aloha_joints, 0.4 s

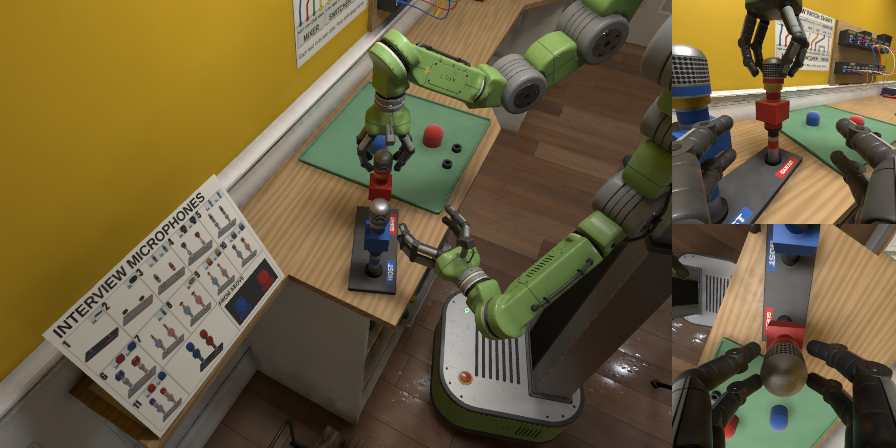R joints -28 10 33 74 107 163 123, 486 21 228, 0 0 -100, 98 21 0, 43, tips 18 -30 147, 18 30 147, -18 30 146, -18 -30 146. L joints 44 -34 28 71 127 -117 15, 372 131 160, 61 -79 0, -79 -61 0, 99, tips 18 58 147, 18 -57 147, -18 -57 147, -18 57 147. Torso joints 846. Base. Camera 435 830 946, 12 -64 -76, -98 -20 0
[0.762, -0.586, 0.495, 1.231, 2.212, -2.047, 0.256, 0.79, 0.018, 0.058, 0.147, 0.018, -0.057, 0.147, -0.018, -0.057, 0.147, -0.018, 0.057, 0.147, -0.492, 0.181, 0.584, 1.291, 1.869, 2.841, 2.151, 0.34, 0.018, -0.030, 0.147, 0.018, 0.030, 0.147, -0.018, 0.030, 0.146, -0.018, -0.030, 0.146, 0.846, 0.000, 0.000, 0.000]

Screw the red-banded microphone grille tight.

[0.647, -0.609, 0.483, 1.254, 2.184, -1.913, 0.178, 0.79, 0.018, 0.058, 0.147, 0.018, -0.058, 0.147, -0.018, -0.058, 0.147, -0.018, 0.058, 0.147, -0.493, 0.063, 0.847, 1.071, 2.065, 2.617, 1.619, 0.34, 0.018, -0.030, 0.147, 0.018, 0.030, 0.147, -0.018, 0.029, 0.146, -0.018, -0.029, 0.146, 0.848, 0.000, 0.000, 0.000]
